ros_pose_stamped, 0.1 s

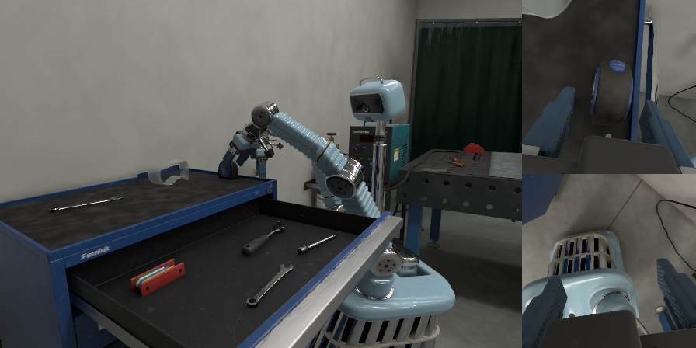R 424 -203 914, 0 0 -100, 0 -100 0, 94. L 566 77 1020, 45 -49 -75, -73 -68 0, 69. Camera 624 1164 1190, -14 -97 -19, -99 15 -2
right_pose: {position: {x: 0.4244, y: -0.2030, z: 0.9141}, orientation: {x: 1.000, y: 0.000, z: -0.001, w: 0.000}}
right_gripper: {position: 0.0940}
left_pose: {position: {x: 0.5655, y: 0.0768, z: 1.0198}, orientation: {x: 0.858, y: -0.370, z: 0.325, w: 0.143}}
left_gripper: {position: 0.0686}

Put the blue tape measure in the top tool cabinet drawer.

right_pose: {position: {x: 0.4245, y: -0.2030, z: 0.9140}, orientation: {x: 1.000, y: 0.000, z: -0.001, w: 0.000}}
left_pose: {position: {x: 0.5778, y: 0.0649, z: 1.0053}, orientation: {x: 0.858, y: -0.370, z: 0.326, w: 0.143}}
